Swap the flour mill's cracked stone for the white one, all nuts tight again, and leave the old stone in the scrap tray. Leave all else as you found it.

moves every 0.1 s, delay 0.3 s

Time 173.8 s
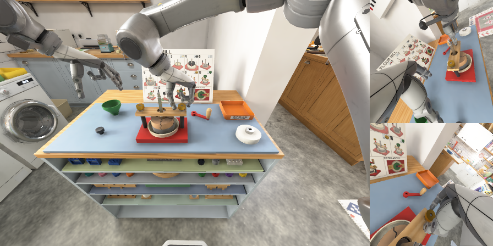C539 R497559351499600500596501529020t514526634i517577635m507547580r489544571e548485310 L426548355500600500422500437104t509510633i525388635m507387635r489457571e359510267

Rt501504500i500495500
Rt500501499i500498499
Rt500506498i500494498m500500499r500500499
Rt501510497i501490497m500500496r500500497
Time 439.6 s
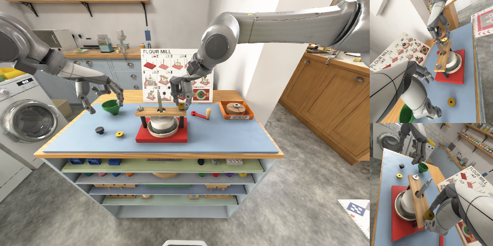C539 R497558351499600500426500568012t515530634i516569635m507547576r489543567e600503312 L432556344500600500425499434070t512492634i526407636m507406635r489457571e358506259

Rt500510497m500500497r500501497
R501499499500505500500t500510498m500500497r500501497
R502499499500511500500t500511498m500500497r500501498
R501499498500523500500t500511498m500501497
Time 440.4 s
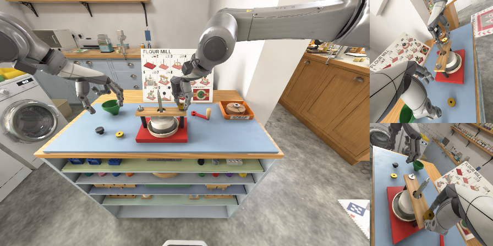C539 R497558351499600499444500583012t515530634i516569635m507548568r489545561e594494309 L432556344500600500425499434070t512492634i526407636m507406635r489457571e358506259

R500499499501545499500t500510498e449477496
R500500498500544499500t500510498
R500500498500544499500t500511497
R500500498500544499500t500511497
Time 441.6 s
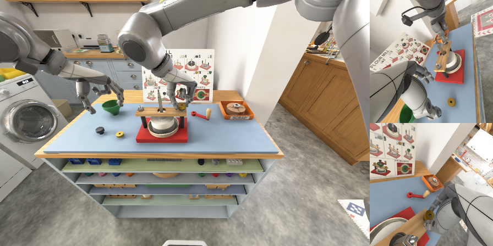C539 R498558351500600501593499536012t515530634i516569636m507548568r489547560e548484309 L432556344499600500425499434070t512492634i526407636m507406635r489457571e358506259

Rt499510497
Rt500509498i502490497
Rt500504499i501496499
Rt500500501i500501500
Rt500499500
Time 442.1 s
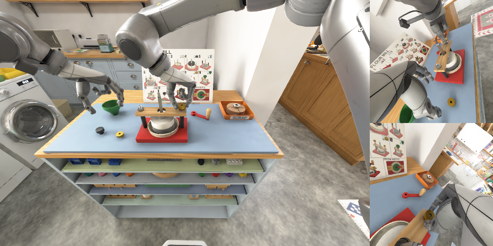C539 R498558351501600501595499530014t515529634i516570636m507548568r489547560e548484310 L432556344500600500425499434070t512492634i526407636m507406635r489457571e358506259

Rt500499500
Rt500499500i500501500
Rt500498500i500502500
Rt499494500i500507500m500499503r500499502
Rt499495500m500499506r500498506
Rt500497500i500504500m500500506r500497507
Rm500500507r500498507
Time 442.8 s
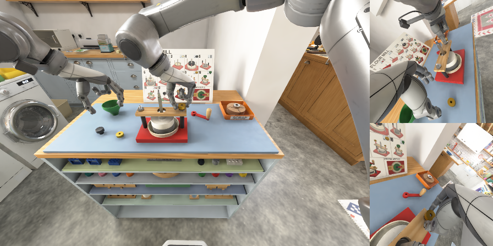C539 R498559351500600501595499530017t515527634i516573636m507548568r489547560e548484310 L432556344500600500425499434070t512492634i526407636m507406635r489457571e358506259

Rm500500506r500499505
Ri500499500m500500502
R501499498500496500500m500500502r500500502
R501499498500489500500m500500502
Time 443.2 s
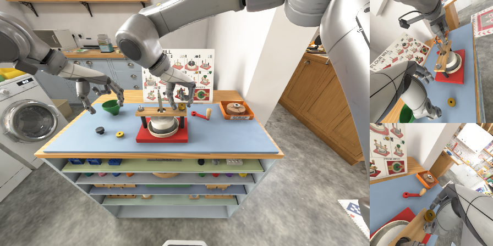C539 R498559351500600501595499530023t514523634i516578636m507547576r489544569e548484310 L432556344500600500425499434070t512492634i526407636m507406635r489457571e358506259

R501499498500477500500e513493495
R501499499500465500500
R501498498500458501500
R502499498500456501500
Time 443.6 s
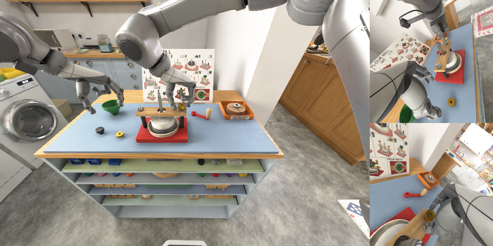C539 R498559350500600501592499540023t514523634i516578636m507547579r489543571e550483309 L432557344500600500425499434070t512492634i526407636m507406635r489457571e359506259

R502499499500456500500e540500497
R501499499500456500500
R501498499500456501500
R502499499500457501500
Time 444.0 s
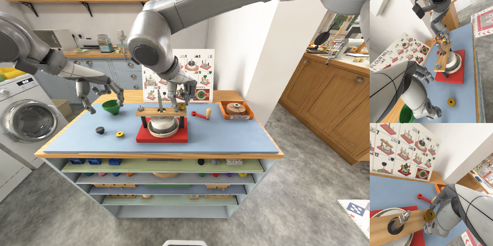C539 R498559351500600501553500584023t514523634i516578636m507547580r489543571e565481307 L432556344500600500425500434070t512492634i526407636m507406635r489457571e358506259

R502499499500457501500e547521504
R501499499500456501500
R501499499500456501500
R501500500499457501500
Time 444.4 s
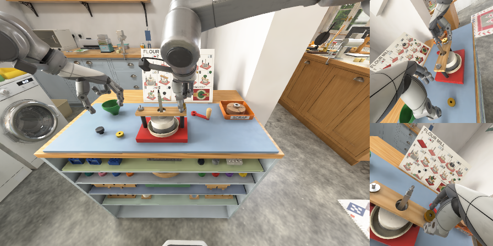C539 R497558351500600500494500600023t514523634i516578636m507547580r489543571e583486308 L432556344500600500425500434070t512492634i526407636m507406635r489457571e358506259

R502499500499466502500e527533510
R502500500499477502500
R501499499500488502500
R500500499
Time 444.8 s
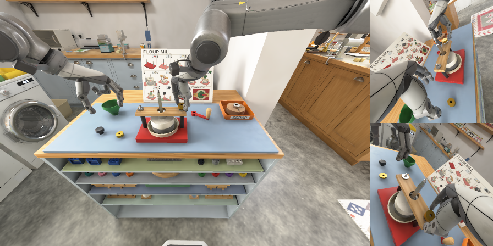C539 R497558351501600500437500578023t514523634i516578636m507547580r489543571e597499311 L432556344500600500425500434070t512492634i526407636m507406635r489457571e358506259

hold
hold
Rt500501500i500497500
Rt501505500i500494500
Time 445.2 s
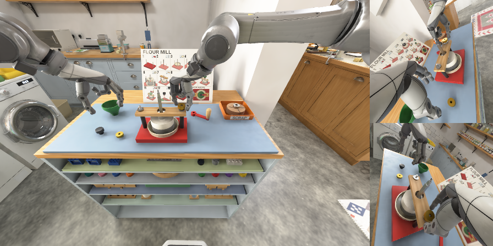C539 R496558351499600500426499567023t514523634i516578636m507547580r489543571e600503312 L432557344500600500425499434070t512492634i526407636m507406635r489457571e358506259

Ri500493500
Rt501505500i500493500
Rt500499500i500493500
Rt500501500i500496499
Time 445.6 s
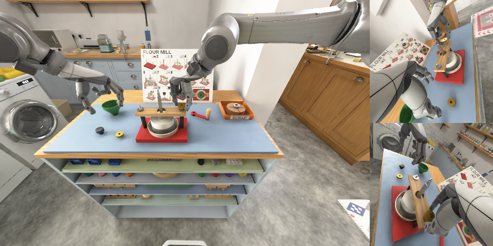C539 R496558351499600500426499568017t515527634i516572636m507547580r489543571e600503312 L432557344500600500425499434070t512492634i526407636m507406635r489457571e358506259

Rt500506499i501493498m500500499r500500499
Rt501510498i502491497m500500496r500500497
Rt501506499i501495499
Rt500505499m500500497r500500497
Rt500505499i500495498m500500497r500500497
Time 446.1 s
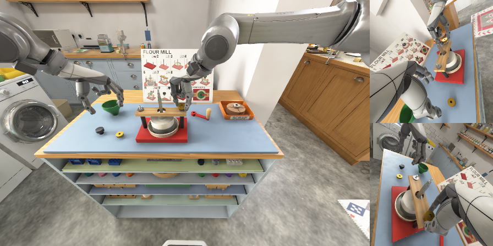C539 R496558351499600500426499568015t515528634i517569636m507547578r489544570e600503312 L432557344500600500425499434070t512492634i526407636m507406635r489457571e358506259

Rt500505499m500500497r500500497
hold
Rt500505499r500501498
R501499499500505500500
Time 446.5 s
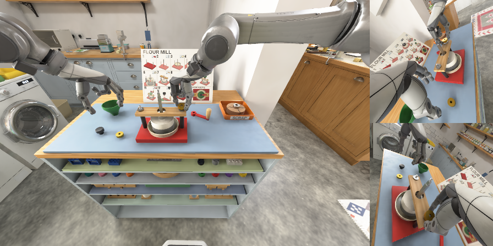C539 R496558351499600500426499568015t515528634i516570635m507548573r489544566e600503312 L432557344500600500425499434070t512492634i526407636m507406635r489457571e358506259

R502499498500511500500
R501499498500523500500
R501499498500535499500t500505499i501493499m500500499e472467491
R501499498500542499500t500506498i501491498m500500498r500501499
R501499499500544499500t500507499i501490498m500500498r500501498
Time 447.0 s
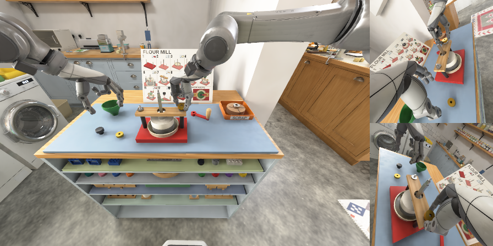C539 R497559351499600500434499575014t515528634i516571635m507548573r489545564e597498310 L432557344500600500425499434070t512492634i526407636m507406635r489457571e358506258

R501499499501545500500t500508498i501488497m500501497e453473495
R501499498501545499500t500509498i502488497r500501498
R501500498501544499500t500511498i502488497m500501498
R501500498500544499500t500510498r500501498e450490500
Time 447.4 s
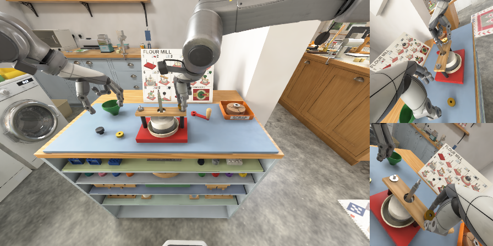C539 R497558351498600499487501599014t515529634i516570636m507548571r489545563e582485307 L432556344500600500425499434070t512492634i526407636m507406635r489457571e358506259

R501500498500544499500t500510498m500500499
R500500498500545499500t500510498
R500500498500545499500t500510497
R500500498500544499500t500510497
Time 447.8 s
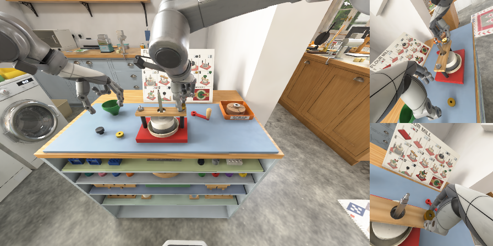C539 R498558351498600501548500588014t515529634i517570636m507549569r489547561e563480307 L432556344499600500425499434070t512492634i526407636m507406635r489457571e358506259

R500500498499534499500t500510497e471509506
R500500498499523500500t500510498
R500500498500512500500t500509498
R500500498t500509498
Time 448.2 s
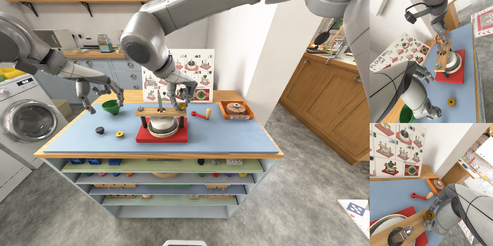C539 R498559351500600502590500544014t515529634i517570636m507549568r489547560e549483309 L432556344499600500425499434070t512492634i526407636m507406635r489457571e358506259

Rt500509498
Rt500509498
Rt500508498i501489497
Rt500503499i501495499
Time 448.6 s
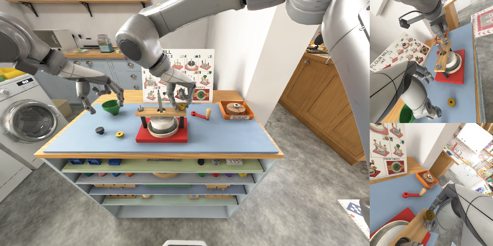C539 R498559350500600501595499530014t515529634i517570636m507549568r489547560e547484309 L432557344500600500425499434070t512492634i526407636m507406635r489457571e358506259

Rt500499500i500501500
hold
Rt500499500
Rt500499500i500500499
Rt499497500i500501500
Rt499495500i500506500m500499502r500499502
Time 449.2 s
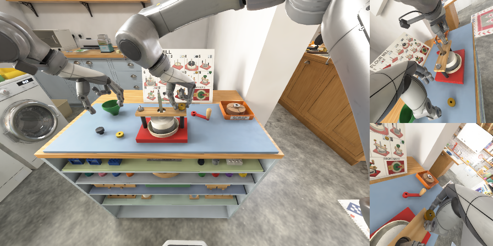C539 R498559350500600501595499530016t515528634i516573636m507549568r489547560e547484309 L432557344500600500425499434070t512492634i526407636m507406635r489457571e358506259

Ri500506500m500499506r500499505
Rt500498501i500504500m500498508r500499506
Ri500500499m499499508r500499506
R501499499500496500500i500499500m499500506r500499505
R501499499500489500500r500498504
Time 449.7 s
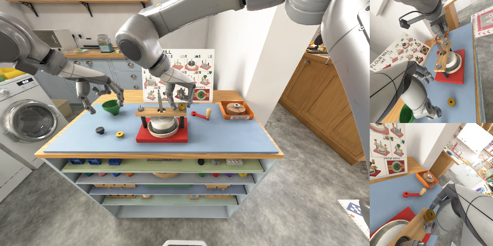C539 R498559350500600501595499530023t514524634i516579636m507547574r489546565e547484309 L432557344500600500425499434070t512492634i526407636m507406635r489457571e358506259

R501499499500477500500r500499503
R502499499500465500500
R502498499500458501500m500500501r500500501
R502498499500456501500e537495495
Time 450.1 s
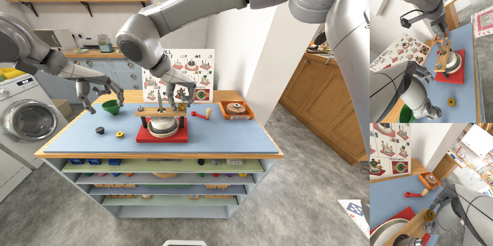C539 R498559350500600501589499545023t514524635i516578636m506547579r489544570e550482309 L432557344500600500425499434070t512492634i526407636m507406635r489457571e359506259

R502499499500456501500
R501499499500456500500
R501499499500456500500
R501499499500456501500
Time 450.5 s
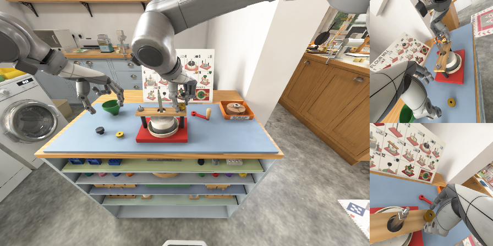C539 R498559351500600500547500588022t514524635i516578636m507547580r489544571e565480307 L432556344500600500425499434070t512492634i526407636m507406635r489457571e358506259

R502499499500457502500e547521503
R502499499500457502500
R501499499500456501500
R502499499500457501500
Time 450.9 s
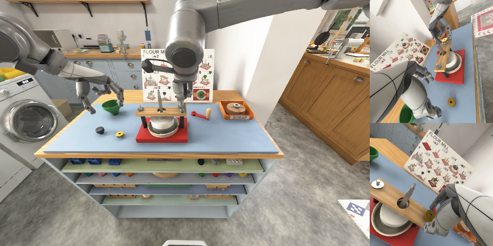C539 R497558351500600500486500599022t514524635i516578636m507547580r489544571e583486308 L432556344500600500425499434070t512492634i526407636m507406635r489457571e358506259

R502499500499466501500
R502499500499477502500
R500500499499488502500
hold
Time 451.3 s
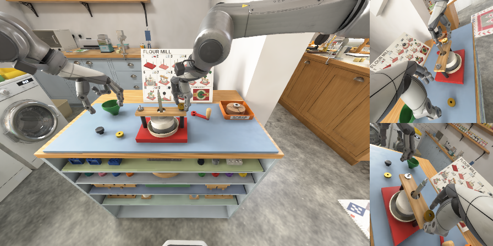C539 R497558351500600500434500575022t514524635i516578636m507547580r489544571e598499311 L432556344500600500425499434070t512492634i526407636m507406635r489457571e358506259

hold
R501499499500500500500
hold
Rt501503500i500498500
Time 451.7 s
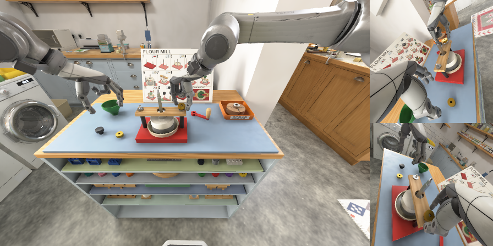C539 R497558351499600500426500568022t514524635i516578636m507547580r489544571e600503312 L432556344500600500425499434070t512492634i526407636m507406635r489457571e358506259

Rt501506500i500495500
Rt501506500i500494500
Rt501506500i500494500
Rt500501500i500494500
Ri500494500
Rt501504499i500497499
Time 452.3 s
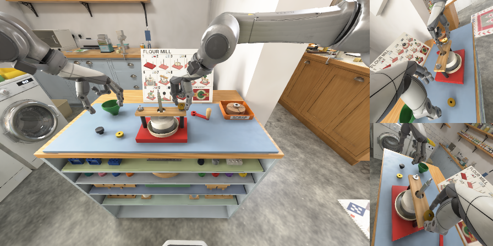C539 R497558351499600500426500568015t515528635i517573636m507547580r489544571e600503312 L432556344500600500425499434070t512492634i526407636m507406635r489457571e358506259

Rt501510498i500493498m500500498r500500499
Rt501514497i501490497m500500496r500500497
Rt501515496i501489496
Rt501514497i502489497m500500497r500500497
Rt501513497m500500497r500500497
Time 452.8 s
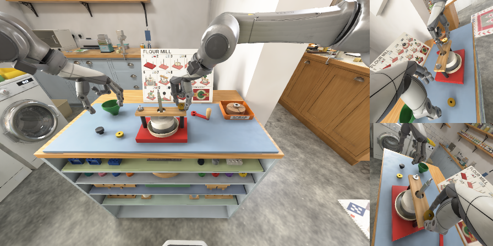C539 R497558351499600500426500568013t515530635i516570636m507547578r489544570e600503312 L432556344500600500425499434070t512492634i526407636m507406635r489457571e358506259

Rt501513497m500500497r500500497
Rt501513497m500500497r500500497
Rt501513497m500500497r500501497
Rt501513497m500500497r500501497
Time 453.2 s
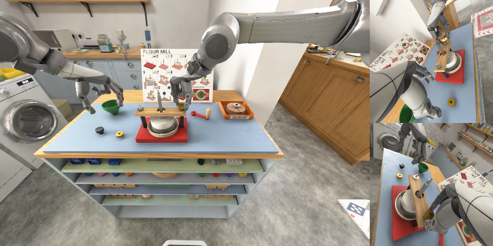C539 R497558351499600500426500568012t515530635i517570635m507547574r489544566e600503312 L432556344500600500425499434070t512492634i526407636m507406635r489457571e358506259

R501499499500505500500t501513497m500500497r500501497e497493498
R501499499500511500500t501513497m500500497
R500499499500523500500t501513497m500501498r500501498
R500500499500535500500t501513497m500501498
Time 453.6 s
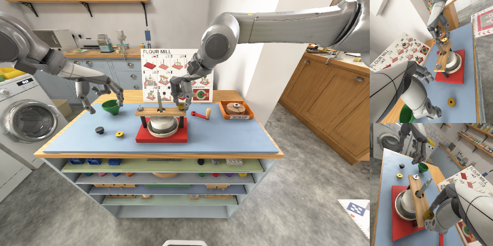C539 R497558351499600499428500570012t515530635i517570635m507547570r489545562e599502311 L432556344500600500425499434070t512492634i526407636m507406635r489457571e358506259

R500499498501542500500t501513497i501489497m500501499r499502499
R500499498501544499500t501513496e456467492
R500500499501545499500t501513497
R500500499500545499500t501513497
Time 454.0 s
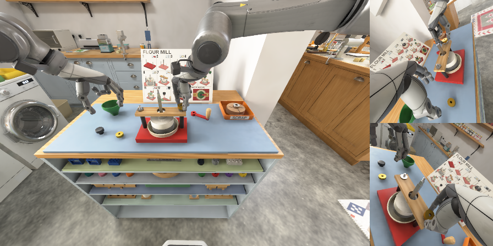C539 R497558351498600499464500593012t515530635i517570635m507548568r489546560e591491309 L432556344499600500425499434070t512492634i526407636m507406635r489457571e358506259

R500500499500544499500t501513497e449484499
R500500499500544499500t501513497
R500500499501544499500t501513497
R500500499500544499500t501513497
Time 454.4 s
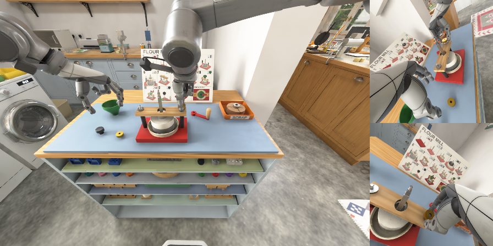C539 R498558351498600500526501597012t515530635i516570635m507548568r488547560e572481307 L432556344499600500425499434070t512492634i526407636m507406635r489457571e358506259

R500500499500545499500t500513497
R500500499500544499500t500513497e461508505
R500500499500535499500t500513496
R500500499500523499500t500513497
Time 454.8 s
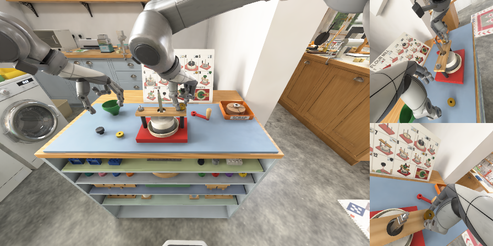C539 R498558351499600501578500563012t515530635i516570635m507548568r488547560e555481308 L432556344499600500425499434070t512492634i526407636m507406635r489457571e358506259

R500500499500512500500t500512497i502488497
Rt500512497
Rt500511497
Rt500512497
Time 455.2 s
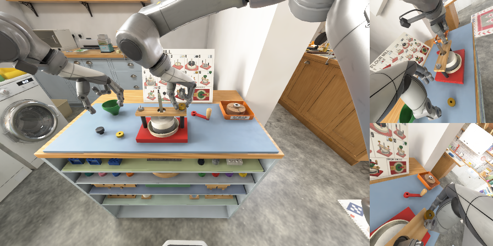C539 R498558350500600501595499530012t515531634i516570635m507548568r488547560e547483309 L432556344500600500425499434070t512492634i526407636m507406635r489457571e359506259

Rt500510497i502490497
Rt500504499i501496499
Rt500499500i499500500
Ri499500500
Rt500499500i500501500
Rt500499500
Rt500498500i501502500
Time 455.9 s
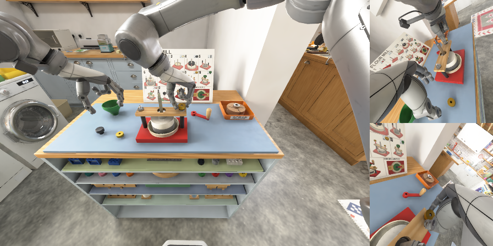C539 R497558350500600501595499530014t515530634i516572636m507548568r488547560e547483309 L432556344500600500425499434070t512492634i526407636m507406635r489457571e358506259

Rt499494500i500505500m500499502r500499502
Ri500506500m500499506r500499505
Ri500503500m500498508r500499505
Rm500499508r501499506
Rm500500506r501499505
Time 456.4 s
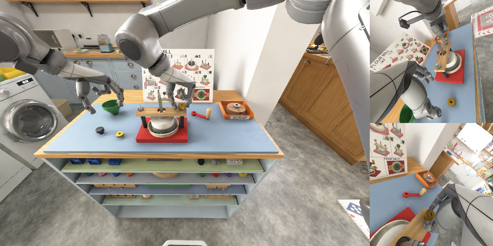C539 R497559350500600501595499530021t514525634i516577636m507547570r488546562e547483309 L432556344500600500425499434070t512492634i526407636m507406635r489457571e358506259

Rm500501504r500498505
R502499499500495500500
R502499499500489500500r500499502
R501499499500477500500
